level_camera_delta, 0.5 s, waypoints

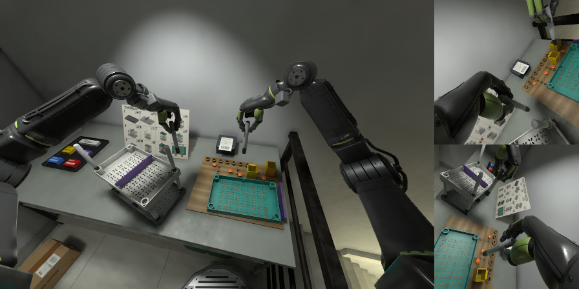R 113 318 425, 0 100 -1, -88 0 47, 8, tips 16 36 123, 24 59 125, 6 59 125, -10 43 56, -22 41 51. L -163 322 428, 0 100 0, -59 0 -81, 8, tips 15 -35 124, 23 -57 125, 6 -59 125, -10 -43 56, -22 -42 51. Base. Head 0 43. Camera 688, 0 68 73, 100 0 0

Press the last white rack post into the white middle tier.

R501500501500500500492t500517493i499492497m500491496r500500500l501499500 L490497495499501500492t500493498i500503499m500506497r499500500l501501501 B500500500 E501500
